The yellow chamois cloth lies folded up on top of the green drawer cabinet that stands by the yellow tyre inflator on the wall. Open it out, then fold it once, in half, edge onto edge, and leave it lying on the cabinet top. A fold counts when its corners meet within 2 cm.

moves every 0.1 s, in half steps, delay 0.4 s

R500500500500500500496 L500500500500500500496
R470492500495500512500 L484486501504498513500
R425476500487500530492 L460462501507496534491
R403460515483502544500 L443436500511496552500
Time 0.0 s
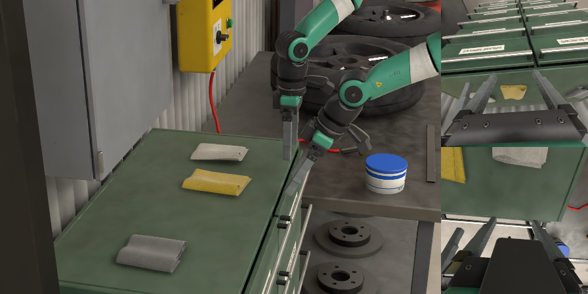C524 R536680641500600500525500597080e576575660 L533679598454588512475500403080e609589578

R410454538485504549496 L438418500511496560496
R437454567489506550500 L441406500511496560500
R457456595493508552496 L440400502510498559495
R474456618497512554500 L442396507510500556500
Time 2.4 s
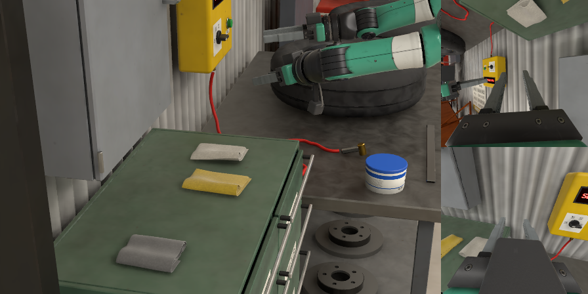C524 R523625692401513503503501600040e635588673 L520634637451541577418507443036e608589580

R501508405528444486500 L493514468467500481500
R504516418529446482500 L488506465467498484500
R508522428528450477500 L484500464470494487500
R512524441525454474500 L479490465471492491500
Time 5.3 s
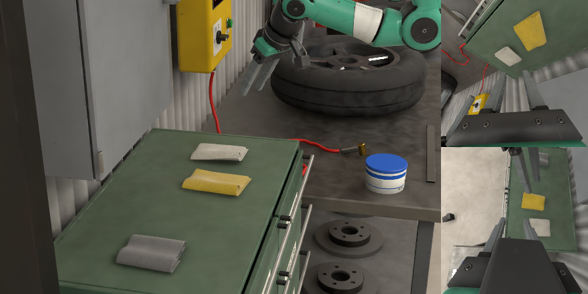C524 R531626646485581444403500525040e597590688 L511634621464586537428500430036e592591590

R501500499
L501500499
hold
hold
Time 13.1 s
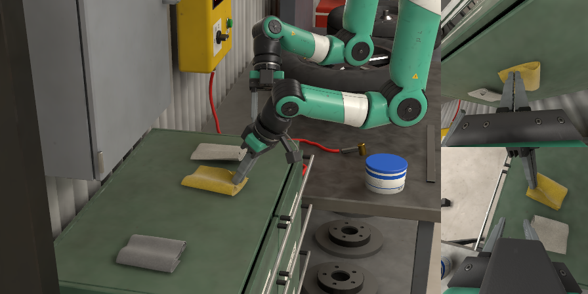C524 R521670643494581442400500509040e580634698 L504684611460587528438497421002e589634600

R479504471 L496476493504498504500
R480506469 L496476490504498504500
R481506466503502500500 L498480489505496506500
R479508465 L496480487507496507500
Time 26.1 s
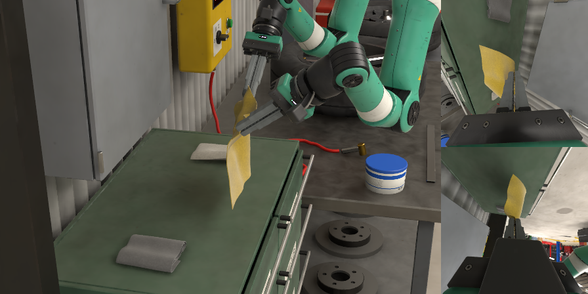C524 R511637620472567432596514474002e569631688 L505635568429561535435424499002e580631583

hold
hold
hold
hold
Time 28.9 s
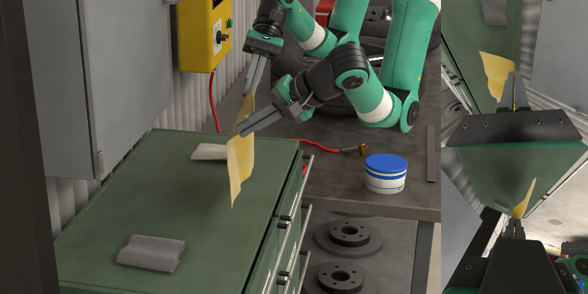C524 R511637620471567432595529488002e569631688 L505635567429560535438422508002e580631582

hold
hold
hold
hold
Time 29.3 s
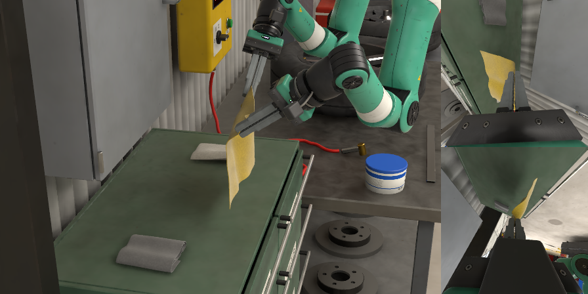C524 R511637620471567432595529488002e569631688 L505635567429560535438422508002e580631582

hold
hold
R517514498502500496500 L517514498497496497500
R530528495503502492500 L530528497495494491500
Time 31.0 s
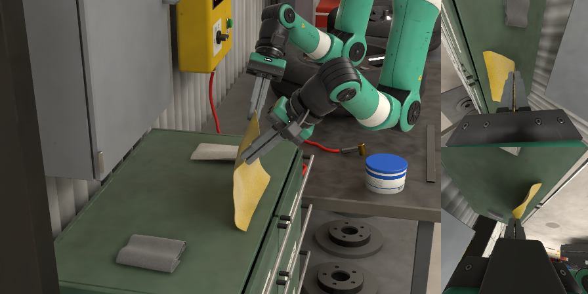C524 R512651620474572435596525489002e574632690 L506650566438572530426433509002e582632587

R452536506501506501500 L452536506507502496500
R452536506 L452538506509500495500
R450538507501504501500 L452538506509498495500
R450540507 L450540507507494493500
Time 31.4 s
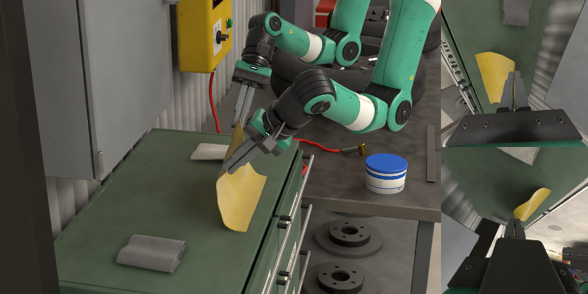C524 R504656621472572437596527488002e570631689 L498655567441573534424436507002e576630584

R449542506499504501500 L450544507509490492500
R447548507497506500500 L447548507512484492500
R446552508496508496500 L444552507513482494500
R447554507495512491500 L444552507515480492500
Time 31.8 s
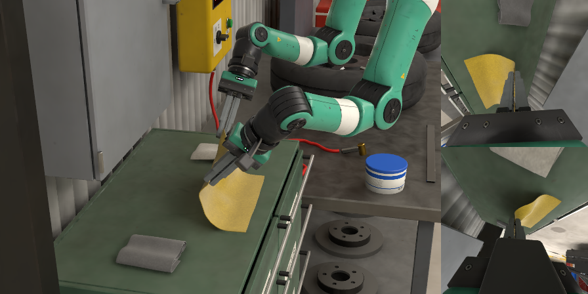C524 R495663622470572438595527486002e566630688 L489662569444573539422438504002e571628581

R447554507493514490500 L444550507515480492500
R454548506492516488500 L452544506516478491500
R461538505492516488500 L461538508516478491500
R473526503492514488500 L470528505518478490500
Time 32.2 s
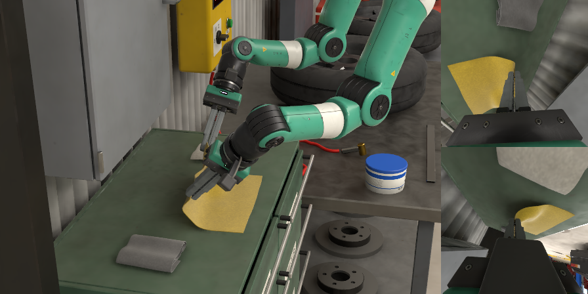C524 R486672623469571437595526482002e561628687 L480671570444573539419441493002e565625579

R479518500494514487500 L477522504518476490500
R484514501494514487500 L481516503518476490500
R487512498494514487500 L486512505518474490500
R490508498492514485500 L488508505518474490500
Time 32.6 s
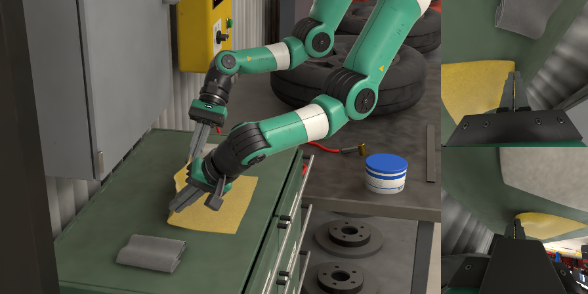C524 R478680624468571437594518472002e553624686 L471678571443572539418448477002e558621577

R493504498492514485500 L491506505518474490500
R496502498495510488500 L496504504513482494500
L499502501506490497500
hold
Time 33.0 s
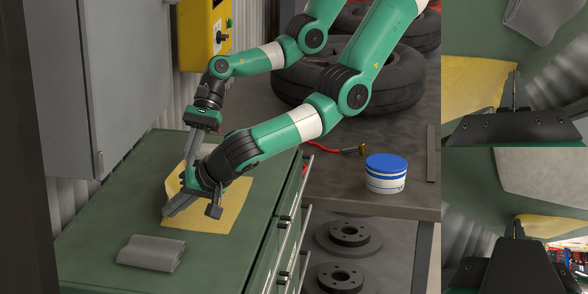C524 R475682624469571436593509464002e549621685 L468681572442571539420456460002e554618576

hold
hold
hold
R501500499504508496500 L499502501500496494500
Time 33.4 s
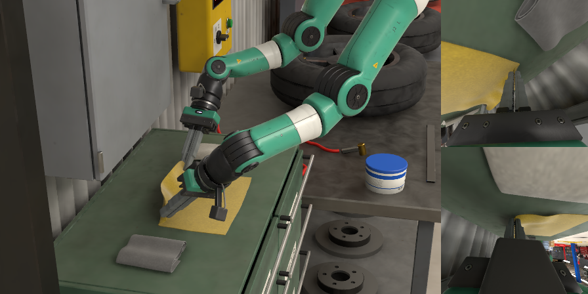C524 R474683623469571436591502459002e547620684 L467682573440571538423462449002e554619577

R501500499506514492500 L496502504502494490500
R502502496509520489500 L494502505502492487500
R501504499508520488500 L493502504502490487500
R502502496509520486500 L493502504502490487500
R500502497509520486500 L491502505501490486500
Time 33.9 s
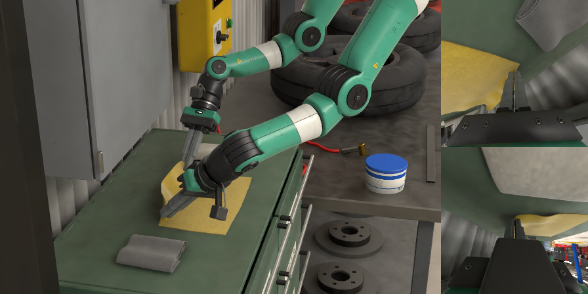C524 R474683623469572438590502457002e547620684 L467682573441572537423463448002e554619577

R502502496509522486500 L491502505501490486500
R503502497509520489500 L494502505502492487500
R501500499506514492500 L496502504500494492500
hold
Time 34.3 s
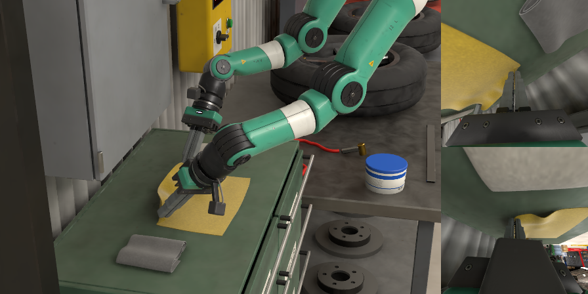C524 R475683623468577445584497446002e548620682 L466682573444575535424470443002e552618578

hold
hold
hold
hold
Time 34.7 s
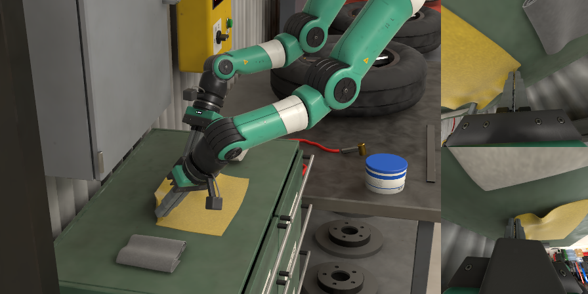C524 R475683622467582453578495438002e548619679 L465683574448579533424475439002e549616578

R500498500 L503498500
R504484499498492504500 L504484499498504504500
R509468498498482510500 L509470498497510508500
R514458495498474513500 L512458495495514512500
R516456494496472514500 L514458495496516514500
R519460494498472515500 L516460494495516515500
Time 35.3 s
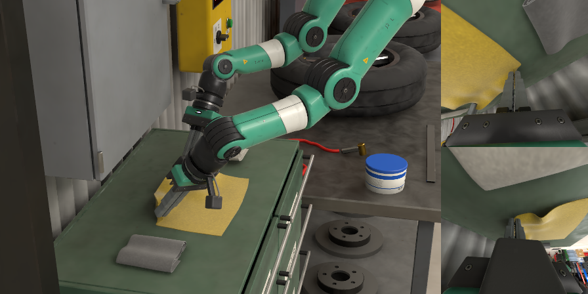C524 R475683622468582453578495438002e547619679 L465682574448579532425475439002e549616579

R520464493498472518500 L519466494494516514500
R523470493499474520500 L520470493492518515500
R526474493499474520500 L522476491491520516500
R529480493500474521500 L525480489490522519500
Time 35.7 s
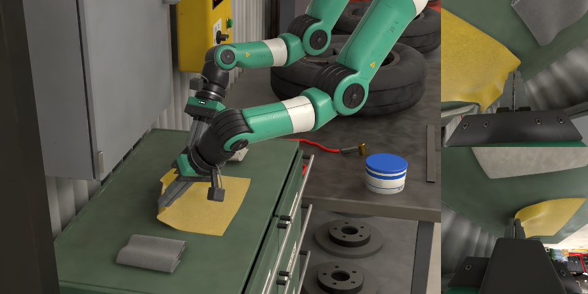C524 R477676621469579447586500449002e550621681 L467676573445576534422468446002e553619579

R533484492500474524500 L529484487490524519500
R536486489500474527500 L533486486489526521500
R542488487503472530500 L538488485488530522500
R545490487504472531500 L539488484486534523500
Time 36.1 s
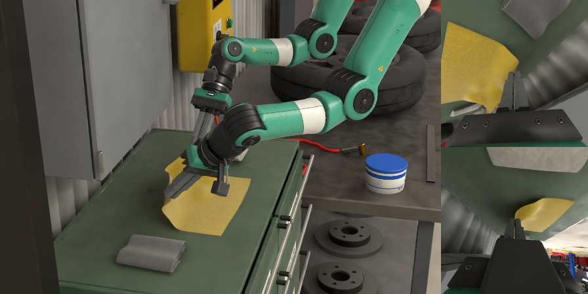C524 R481671620468575442593511464002e554624683 L470670572442573537420458457002e558622579

R546492488505470533500 L539490484486534523500
R546494488505472533500 L538494485488534522500
R543496488507474534500 L536498486489532521500
R539500489505476533500 L535502485488530519500
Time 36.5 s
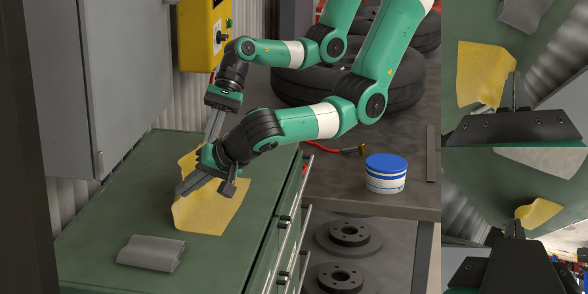C524 R488668619466570437594527479002e561628686 L476668570439568542421445473002e562624578

R536504489507476532500 L532504485489528518500
R533512492507478529500 L530510486489526518500
R532518490507480529500 L529516487491526516500
R532524490507482529500 L528524486491524516500
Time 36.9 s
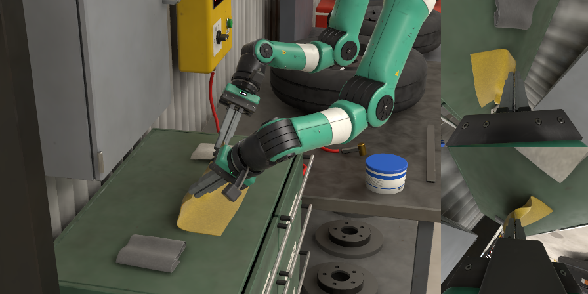C524 R496667617463565434589546496002e569631689 L483667567440563549425434494002e565624576

R533530492507484529500 L528530489491524514500
R530536492508484527500 L526536490491524514500
R529542493508484527500 L526540490492524512500
R527544494510486526500 L523544490492522512500
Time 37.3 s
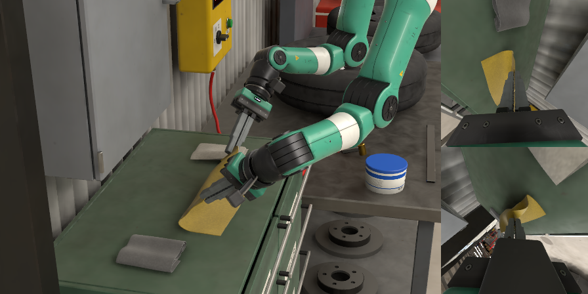C524 R502669615461561431579561509002e575633692 L489669565441560554433426510002e567624573

R524544494509488525500 L522544488494520511500
R517532498508492517500 L516532494494514508500
L507516496
hold
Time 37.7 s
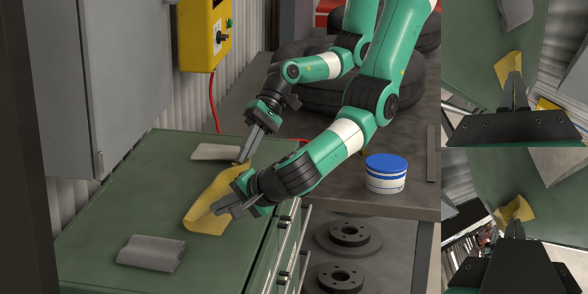C524 R507676614457557430566573520002e580633694 L493675563445558560442422523002e566621568

L500502500
hold
hold
R500484500499504490500 L500490500502494496500
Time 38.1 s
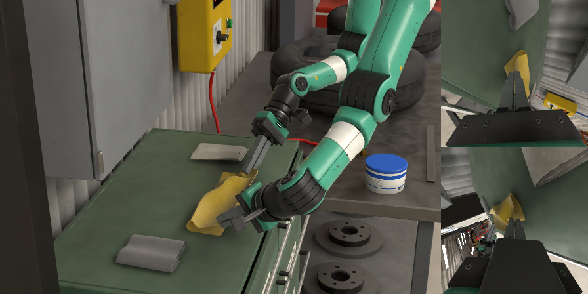C524 R510681613455556430557578525002e583634695 L496680562447557562448420529002e563617563

R499468501498508480500 L499480501503488492500
R497458503497510473500 L497472503505484488500
R496458504497512470500 L496472504505484488500
R494458505497514470500 L496470504506484489500
R494458505497516467500 L494472505506484489500
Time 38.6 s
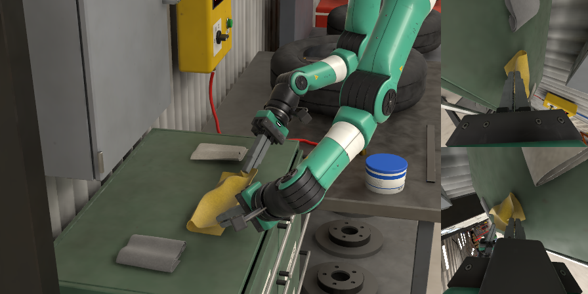C524 R510679613456557431560576525002e583634695 L496679562446558562446420528002e563617564

R493458504497516467500 L491472505506484489500
R489460502497518467500 L488472505505484490500
R486460502500520467500 L486472505505482490500
R484460503500520467500 L484472506505482493500
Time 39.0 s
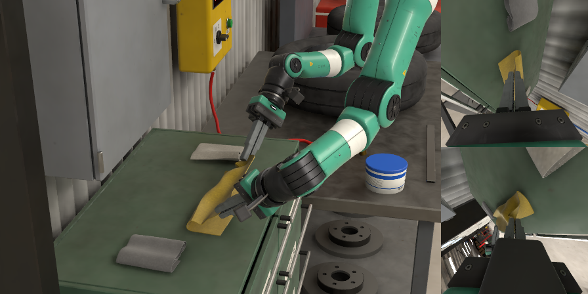C524 R509672614461563433574565518002e580633694 L495674562445560558438424520002e567622569

R480458505502522466500 L481474509505484493500
R480462505500522467500 L480476507505484493500
R484474503501516477500 L484484506
hold
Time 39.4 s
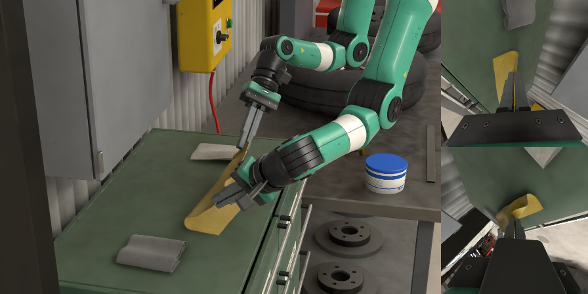C524 R507665615467570436587549509002e575632690 L493670563443562554432428511002e569624572

hold
hold
hold
hold
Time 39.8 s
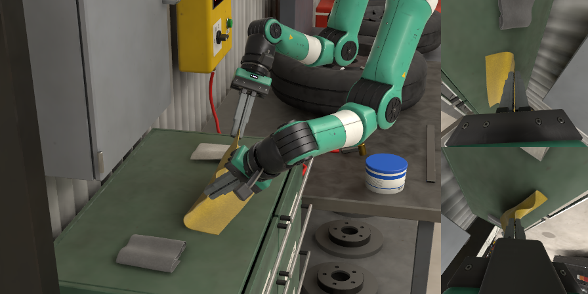C524 R504659615472575440594533498002e568630686 L490666564441563550428430504002e569625575

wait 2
R496500501489502502500 L497498500
R493500504479504503500 L496496501
R490500504470506505500 L494496503
R487498504467506505500 L493496504
R487500504467506505500 L491496502
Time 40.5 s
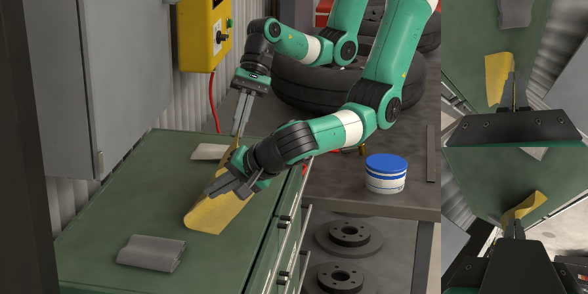C524 R504659615473575440594533498002e567630685 L490666564441563550428430504002e569625575

R487500504469506504500 L491494502
R488500505469504504500 L491494502
R488500505469504504500 L491496502
R487498504466504504500 L491496502
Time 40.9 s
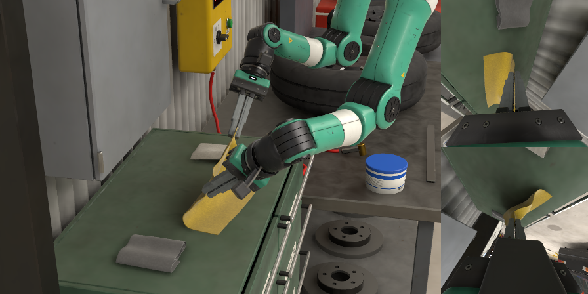C524 R502659616469565431594534491002e571631690 L489665565441563550428430504002e568625575

R487500504469504504500 L493496501
R490500504477504502500 L496496501
hold
R499500501497500500500
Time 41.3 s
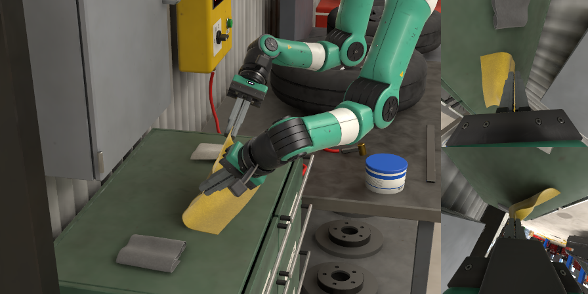C524 R500659616466550420592533482002e575633693 L487664565441563550428430504002e567625575

hold
hold
hold
hold
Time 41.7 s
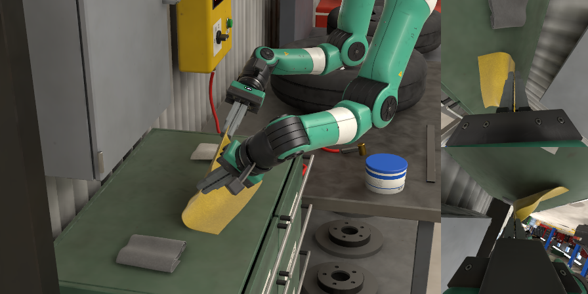C524 R498659617464538415592531475002e576633695 L486664565441563550428430504002e567624574

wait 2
R486506505 L489506502500496497500
R470514508 L477512504499494496500
R457520512501500499500 L466516507499492493500
R455522513 L464518508499492493500
R458524513504500499500 L467518508499492493500
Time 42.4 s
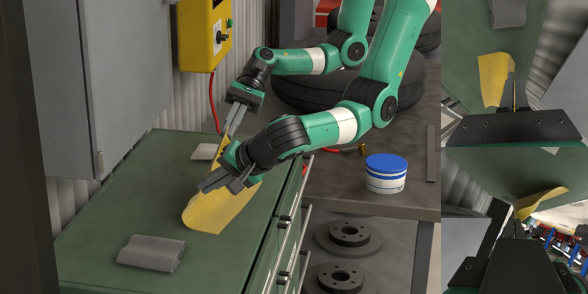C524 R498659617464538415592531475002e576633695 L486664565441563550428430504002e567624575

R460524512 L467518508499492493500
R460526512504502499500 L468518507499492493500
R460528512504502499500 L468518507499490493500
R461528511 L470520505500490494500
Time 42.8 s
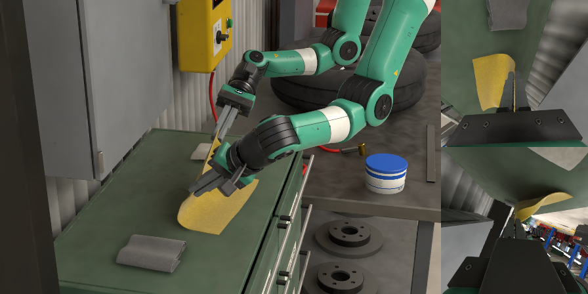C524 R492662618465538415592531476002e570632693 L482666566441565548426433501002e564623575

R461528511506500500500 L471522507500490494500
R464528511506500500500 L471524507500490494500
R464530511507498502500 L471524507500490494500
R466532509508498503500 L473526508502488493500
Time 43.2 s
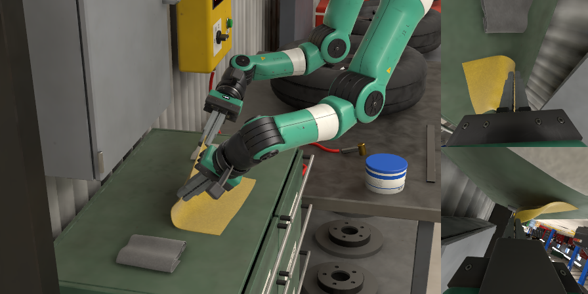C524 R485666620465540415592531476002e563630692 L476669568442568545423436497002e560621575

R467534508510498505500 L474526507502488493500
R468536507510498505500 L474526507502488493500
R471534507510498505500 L477526507502490493500
R478524506508500503500 L483518505
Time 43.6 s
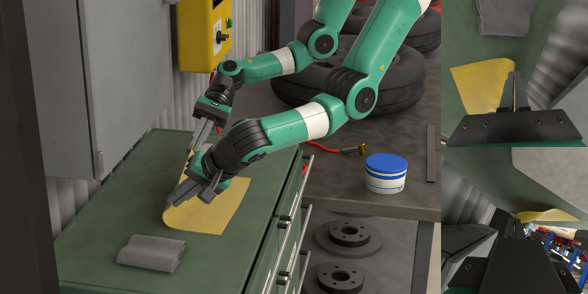C524 R479671622465542416592532477002e556626691 L471673569442570542421439493002e556620575

L493508501500496497500
hold
L500500500
hold
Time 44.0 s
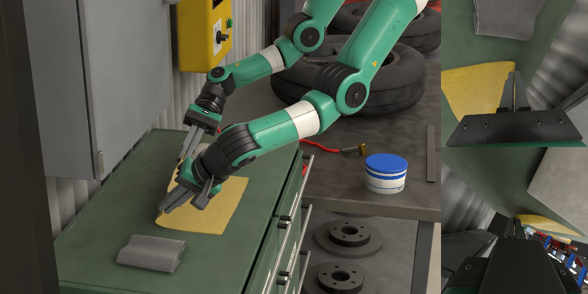C524 R473677623465545418591536481002e546621689 L466678570442572539419442486002e552617575

hold
hold
R503496500506492519500 L503494500498504504500
R507492502512482537500 L506488500495506507500
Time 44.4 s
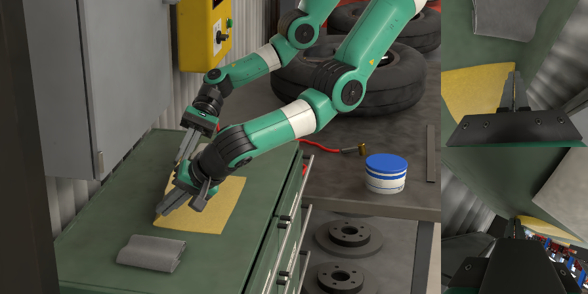C524 R472679624464547419591537481002e544619688 L465679571442572538419443485002e551616575

R513488502517478549500 L510486499495510510500
R515488502519478551500 L511484498495510510500
R517488498520480549500 L513486496497512511500
R520490495520480546500 L516486497497512511500
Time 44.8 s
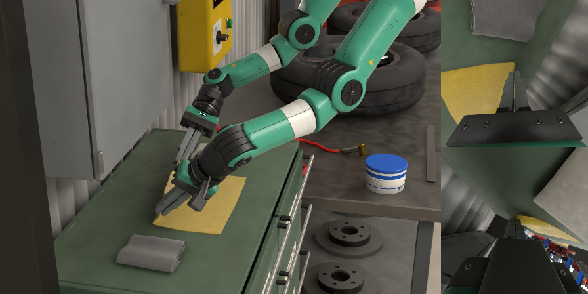C524 R472678624463546419589542484002e545620688 L465678571442572538420442486002e551616575

R524490494520482544500 L519488497497514511500
R527490494520482541500 L521488497495516512500
R534490493520484541500 L523488496495516512500
R537492491521484538500 L527490494495518512500
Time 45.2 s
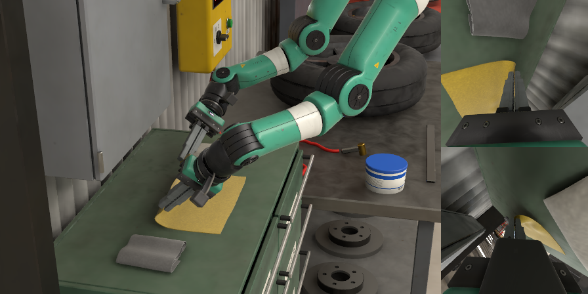C524 R474676624460544420573568502002e551624690 L467676570440569540423437493002e554618576

R542494489517488533500 L529492493495518512500
R542496489514492525500 L530494492496518514500
R542498489508496515500 L529496493498518513500
R542498489505498509500 L530498492497516511500
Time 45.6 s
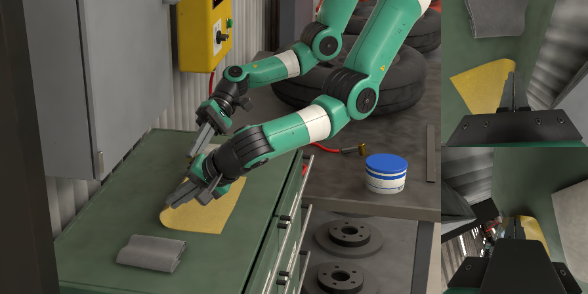C524 R480675623458544421553583518002e559628691 L471674570439566544427432502002e557620575

R539500489503500503500 L530500492497516508500
R542502489503500503500 L533502492497514508500
R540504491504502502500 L533504492498514507500
R542504489 L533506492498514507500
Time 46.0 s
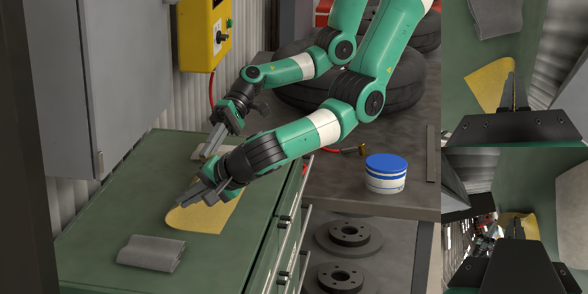C524 R487674621455544422540588527002e568631692 L476673568439562549433426511002e560621574

R540504491504502499500 L530506492498514507500
R537506491 L529506490498512507500
R534508491503502497500 L527508492498512504500
R530508492502502496500 L526510493498510504500
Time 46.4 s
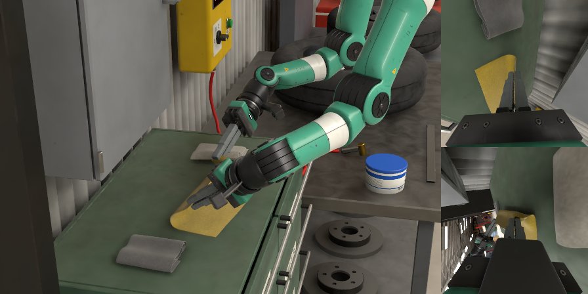C524 R494675619454545424538588529002e575633693 L482673567440560553438423518002e563622573

R530510492503504495500 L523512493500510503500
R529512493502504493500 L524514494500510503500
R529514493500506492500 L523516493500510503500
R526516493499506490500 L522520494499510501500
